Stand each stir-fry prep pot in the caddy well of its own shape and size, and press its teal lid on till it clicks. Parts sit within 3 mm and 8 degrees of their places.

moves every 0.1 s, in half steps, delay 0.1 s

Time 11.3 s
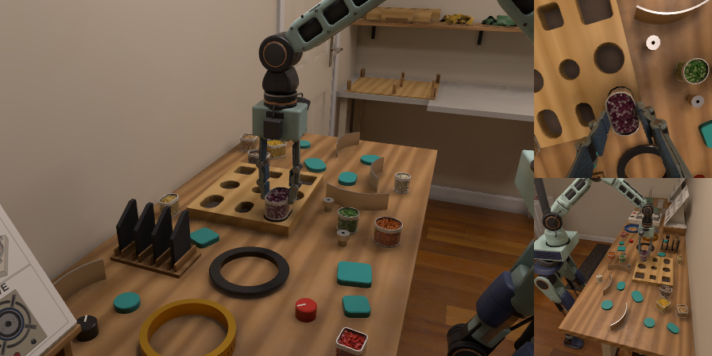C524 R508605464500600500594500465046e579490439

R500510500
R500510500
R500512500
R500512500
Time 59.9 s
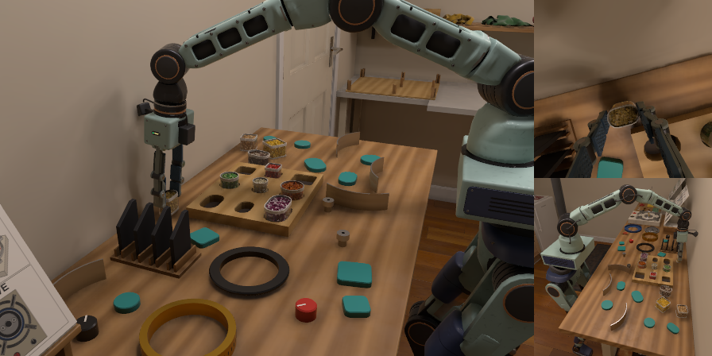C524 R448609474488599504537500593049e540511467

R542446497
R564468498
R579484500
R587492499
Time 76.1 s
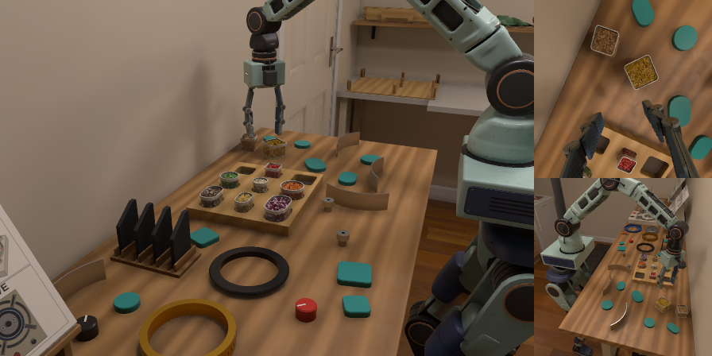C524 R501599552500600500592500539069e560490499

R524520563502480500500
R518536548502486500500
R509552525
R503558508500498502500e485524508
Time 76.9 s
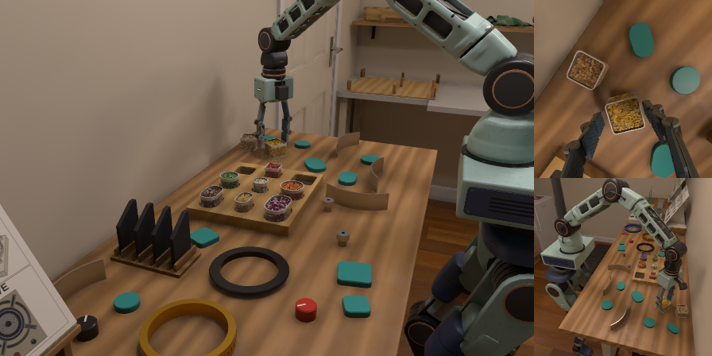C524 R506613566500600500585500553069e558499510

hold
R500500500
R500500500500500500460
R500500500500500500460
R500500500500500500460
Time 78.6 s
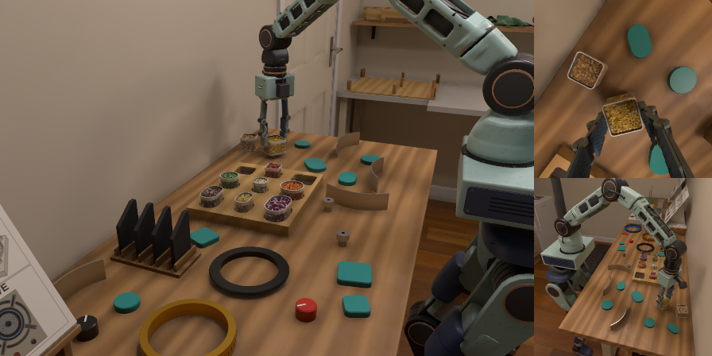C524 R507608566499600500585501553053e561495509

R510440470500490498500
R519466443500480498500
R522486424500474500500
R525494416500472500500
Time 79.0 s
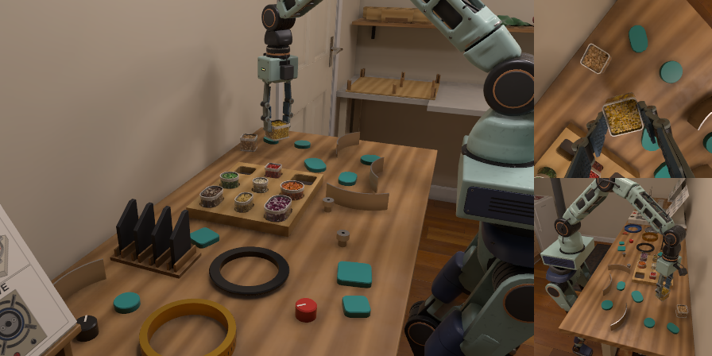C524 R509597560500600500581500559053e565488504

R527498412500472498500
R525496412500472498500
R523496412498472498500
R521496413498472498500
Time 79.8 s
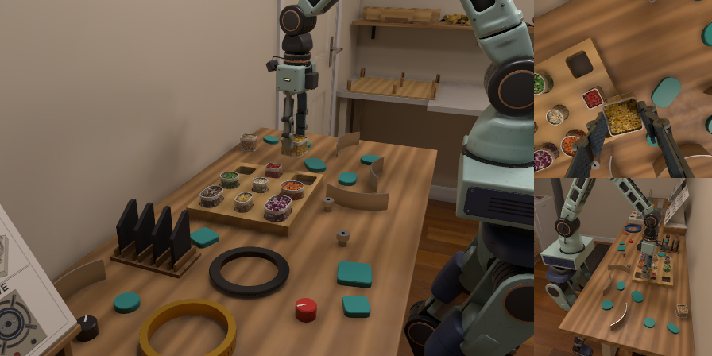C524 R520596520499600500546500589053e581470484

R513524444498482498500
R509544473
R504546487498498500500
R503534496
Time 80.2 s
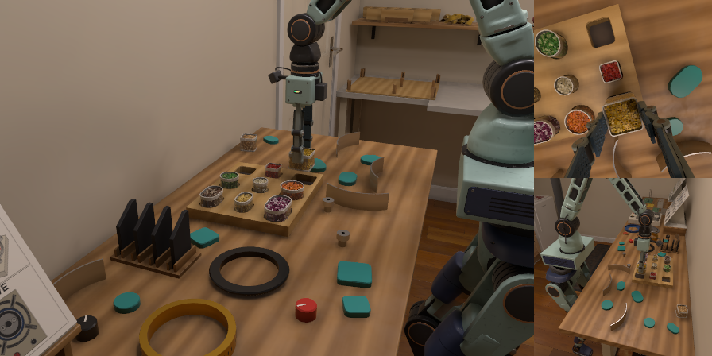C524 R523602509500600500536500593053e580470483

R504518499
R502506500
hold
hold
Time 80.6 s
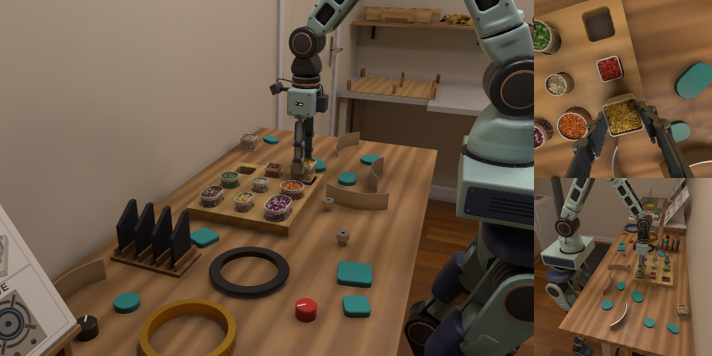C524 R524606509500600500536500593053e579471484

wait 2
R502502500
R504506499
R504508498
R504508498
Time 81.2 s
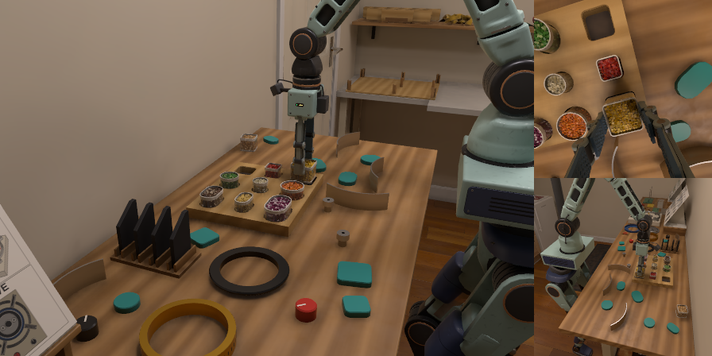C524 R524606509500600500536500593053e578471484

R502508500502500500500
R500508500
R500508500
R500508500
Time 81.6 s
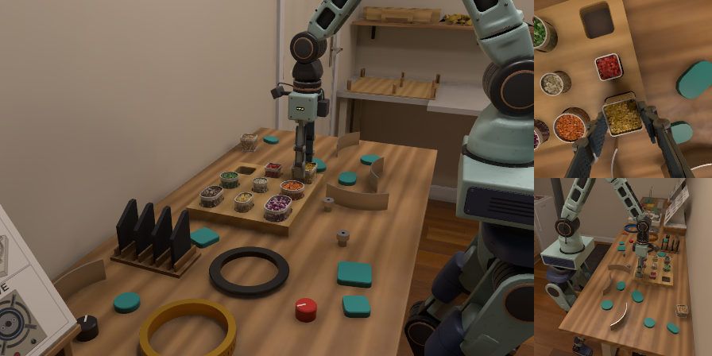C524 R524608508500600501536500593053e577472484

R500508500
R500510500
R500510500
R500508500
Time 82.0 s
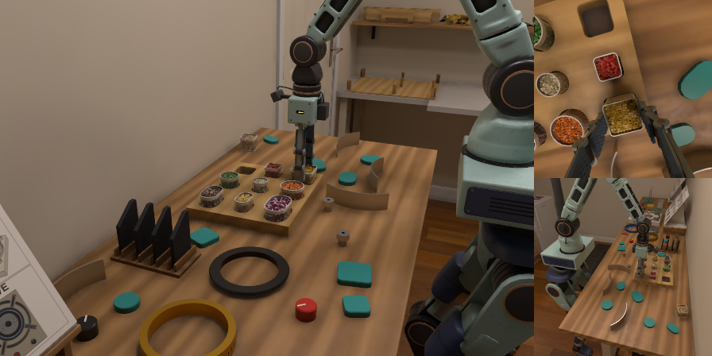C524 R524611508500600501536500593053e576473484

hold
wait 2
R500502500500500500515
R500502500500500500510
hold
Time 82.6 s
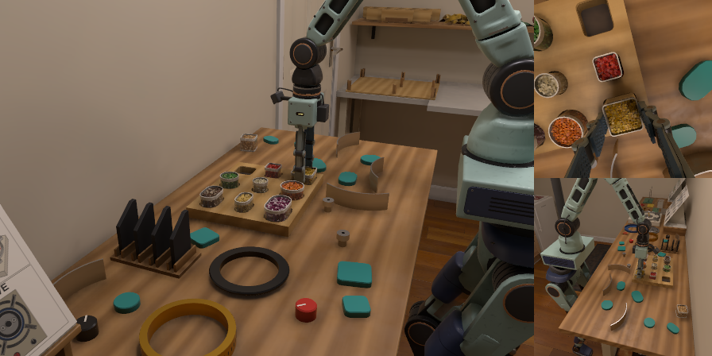C524 R524611508500600500536500593053e575473484

hold
hold
hold
R502482500
R502462502
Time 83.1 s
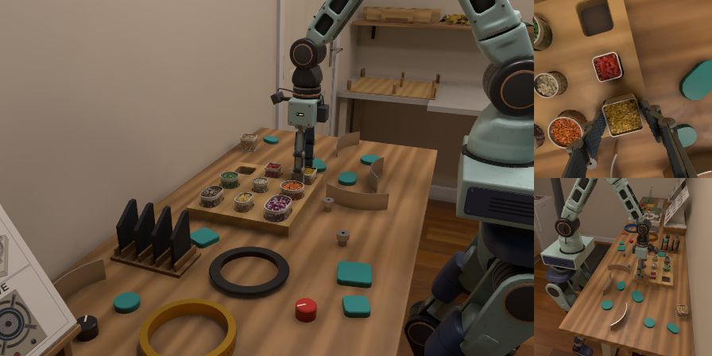C524 R524611508500600500536500593063e576473484

R497444508
R490440517500498500500
R479458537500496502500
R469478556501496504500
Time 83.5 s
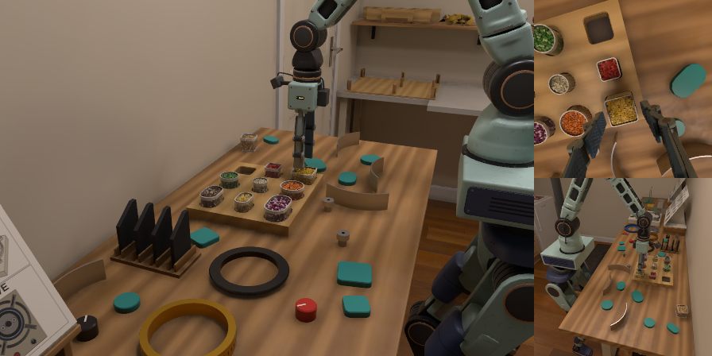C524 R524601510499600501535500594063e581469483

R466496567501496504500
R465502573501496504500
R465502573503496506500
R465500575503494506500
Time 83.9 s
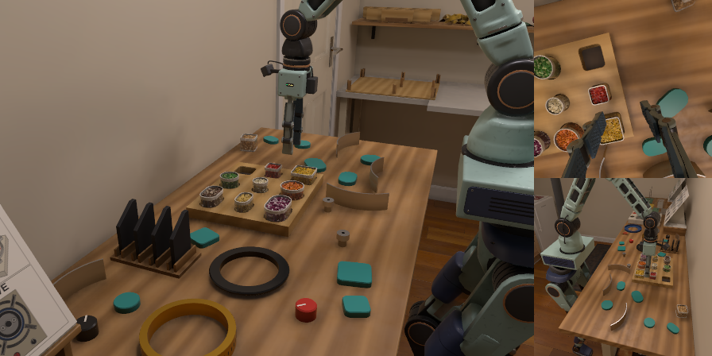C524 R516598526496600501532501595063e577474491

R466498577503494506500
R462498580503496506500
R462500578503496508500
R465502575501494508500
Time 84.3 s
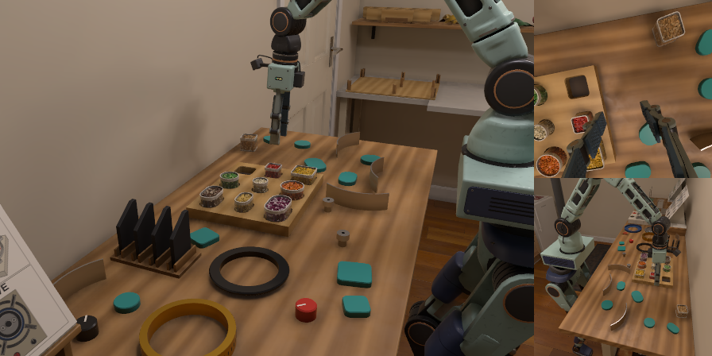C524 R507598543492600502528500596063e572480500

R465500575503494506500
R465498575503496506500
R465498573503496508500
R465500573503496508500
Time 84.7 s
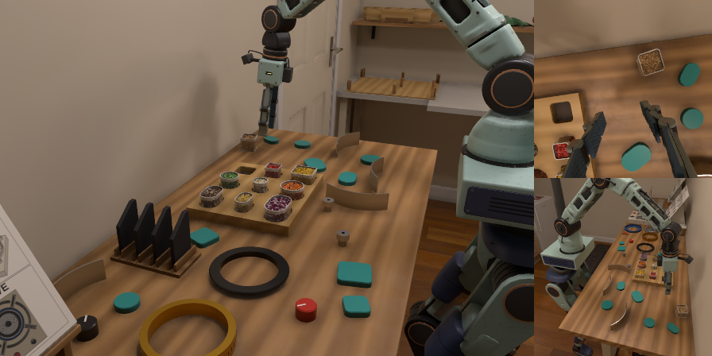C524 R500598560488599502524501597063e568488510

R463500573503496506500
R463504573503496506500
R471522556501496506500
R479542537
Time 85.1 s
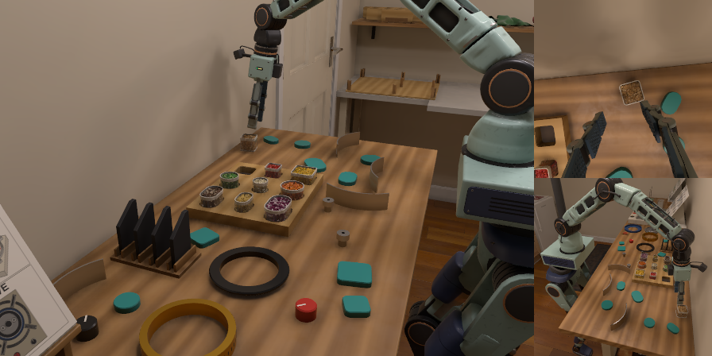C524 R492598575484599503521500598063e564500519

R486556518
R490560503502500502500
R494548499
R496532499
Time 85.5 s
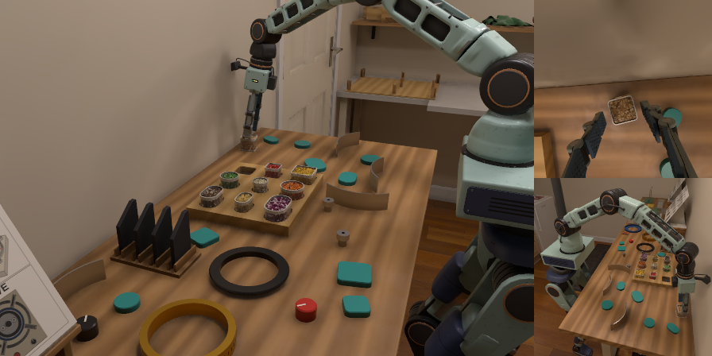C524 R489610579483599503520501598063e561507522

R498518500
hold
hold
hold
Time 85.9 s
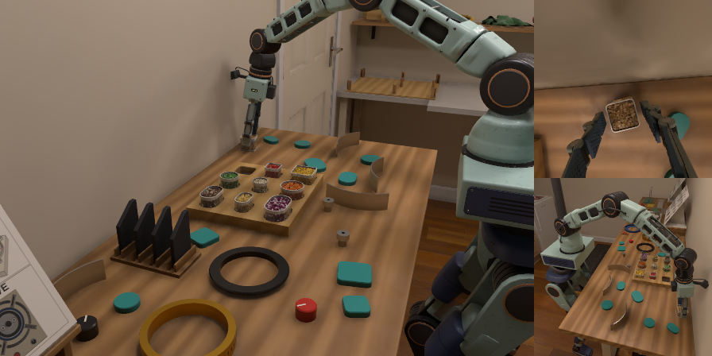C524 R489614579483598503520500598063e560508523

R500498500500500500460
R500500500500500500460
R500500500500500500460
R500500498500500500460
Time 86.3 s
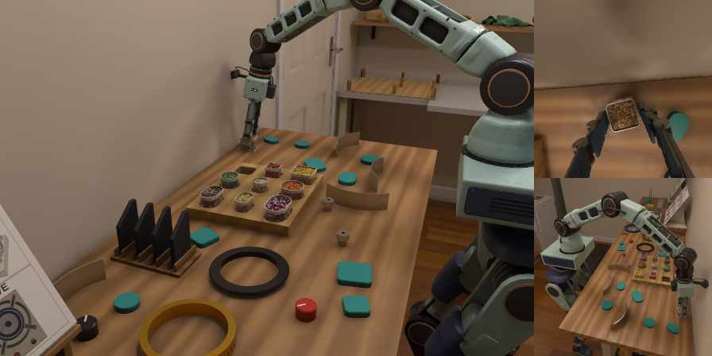C524 R489614579483598503520500598044e560508523

R500500498500500500490
R500500500500500500490
R500500500500500500490
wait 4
R502482500
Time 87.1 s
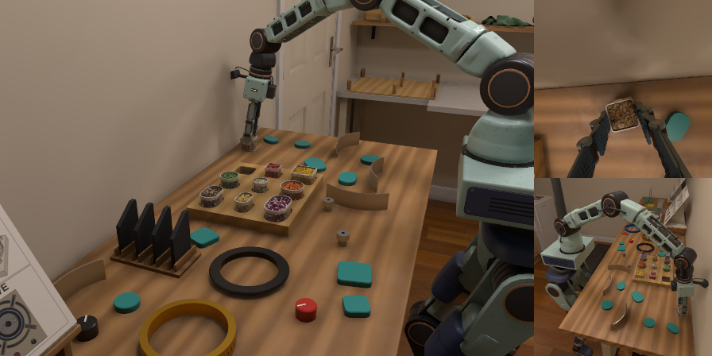C524 R489614579483598503520500598043e560508523

R504464499
R505442495
R508436485
R505448463500502500500
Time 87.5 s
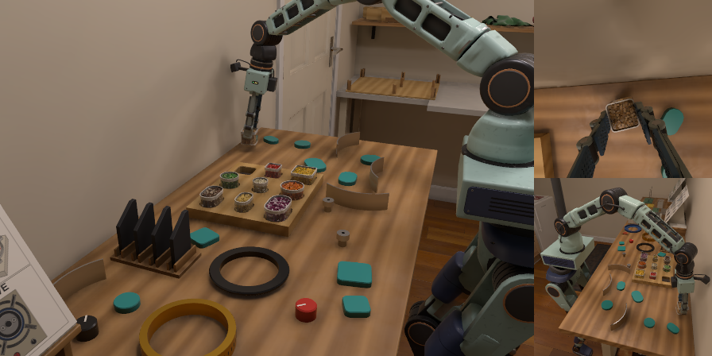C524 R490606578483598503520500598043e562504521

R503468443500504500500
R498484426500506498500
R498494420500506498500
R497496416500506498500
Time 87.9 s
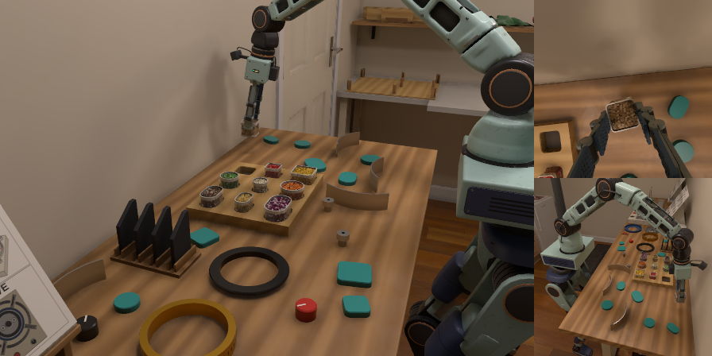C524 R490598567483598504523500597043e565494513

R499494415498508500500
R499496417498508500500e501470447
R499498417500506500500
R499498415500506498500
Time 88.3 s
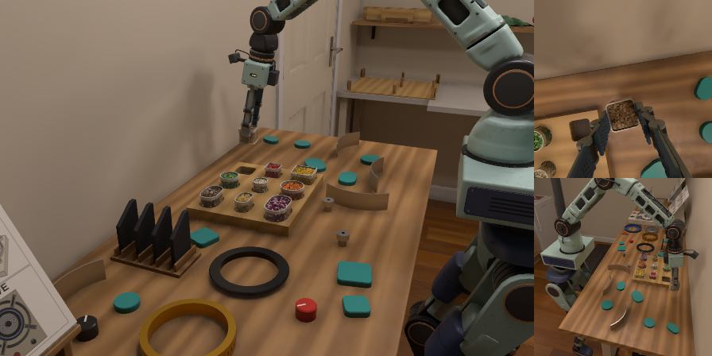C524 R490597548483598505528500596043e566486501

R500496419500506498500
R498498422498508500500
R496504426498506498500
R495518446500504498500
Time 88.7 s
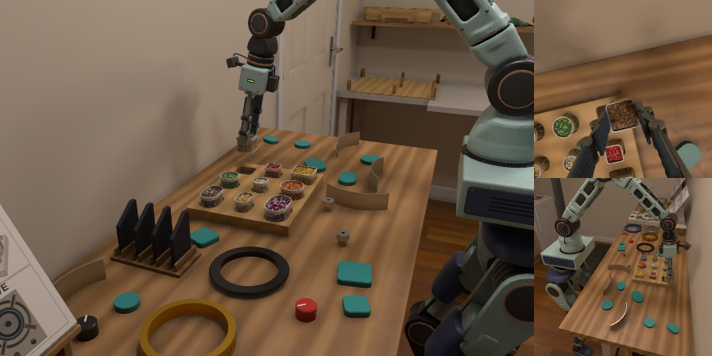C524 R490597530483598506534500594043e567481491

R496534470
R499538490
R499530496
R502516498
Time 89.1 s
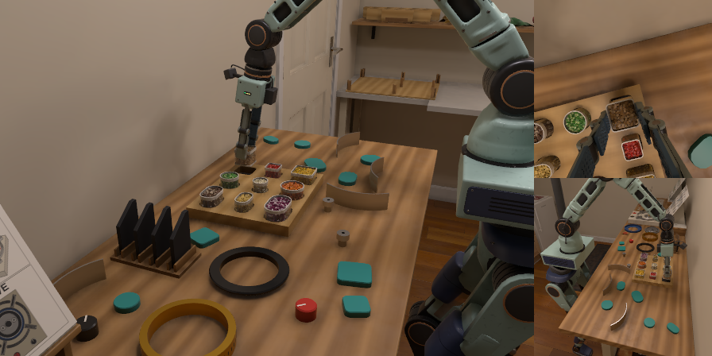C524 R489603522484599506535500594043e564482487

hold
R500500500
hold
hold
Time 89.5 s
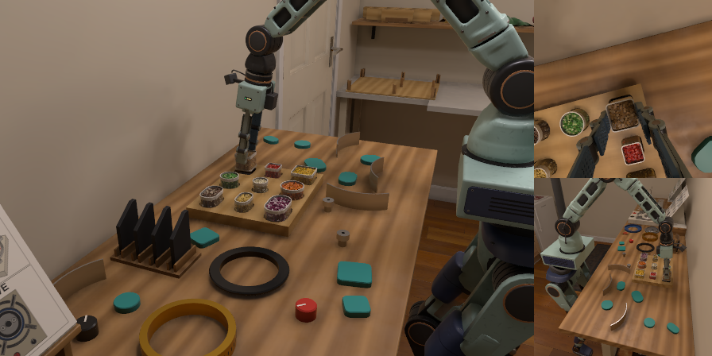C524 R489605522484599506535500594043e563483488

R500504500
R500508500500502502500
R498510498
R498508498
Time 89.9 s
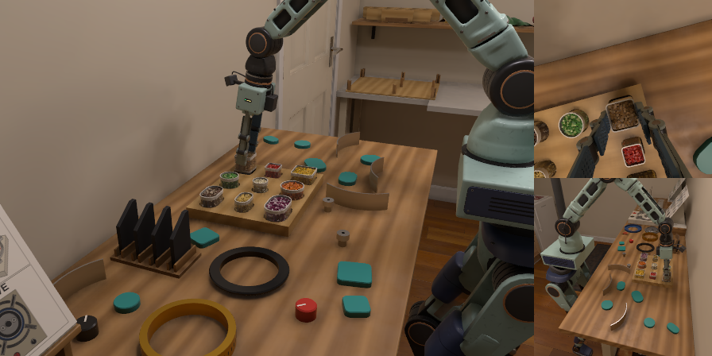C524 R489606522484598506536500593043e563483488

R498508500
R498510502
R500510500
R500508500
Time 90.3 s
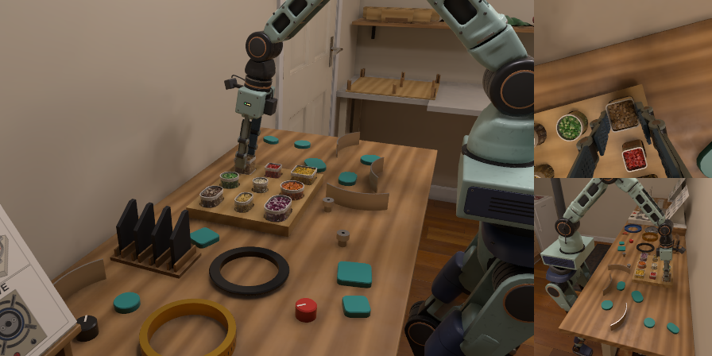C524 R488608522483598506536500593043e562484488

R500508498
R500510498
R500512500
R500510500
